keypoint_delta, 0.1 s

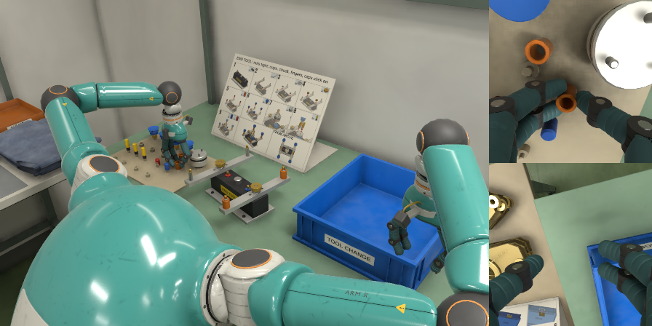R 292 591 626, 0 100 0, -61 0 79, 51, tips 0 -34 145, 12 34 147, -12 34 147. L -242 749 1247, 0 100 0, 81 0 -59, 8, tips 0 12 145, 12 -12 146, -12 -14 146. Camera 774, -2 52 85, 100 4 0

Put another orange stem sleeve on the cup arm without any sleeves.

Rt500500500i500500500m500500500 L500492500493500505507500495t500491496i500506498m500509497
